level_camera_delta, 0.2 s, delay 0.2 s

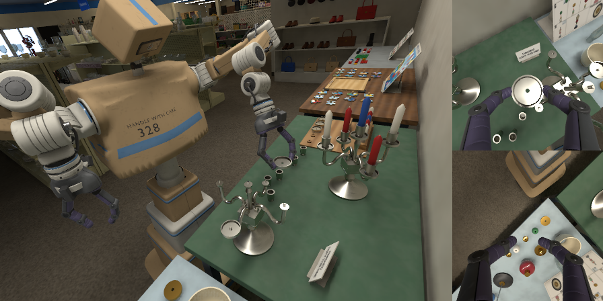R -348 375 350, 0 100 0, 99 0 13, 36, tips 0 -27 146, 0 26 146. L 118 383 529, 23 87 -44, -89 1 -45, 47, tips 0 32 146, 0 -32 146. Base. Camera 637, -6 53 85, 99 12 0

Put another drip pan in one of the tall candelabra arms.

Ri500501500 L486501425499507500485t500492498i500513497 B500500500
